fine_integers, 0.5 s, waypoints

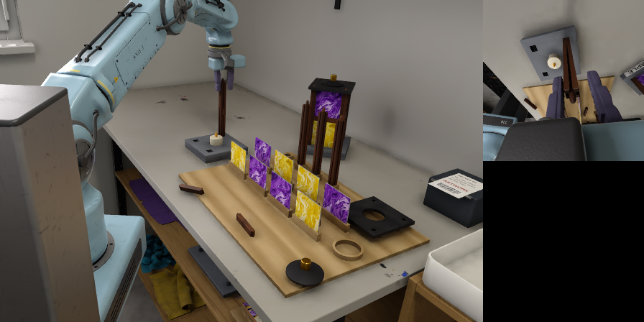R 721 -208 184, 1 -1 -100, 55 -84 1, 30. Base. Camera -494 -298 504, 91 1 -42, 3 -100 3
72061,-20793,18385,30003,8995,52,3034,0,0,0

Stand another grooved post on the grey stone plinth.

71765,-20730,23153,30002,8994,52,3034,-5,-3,-3
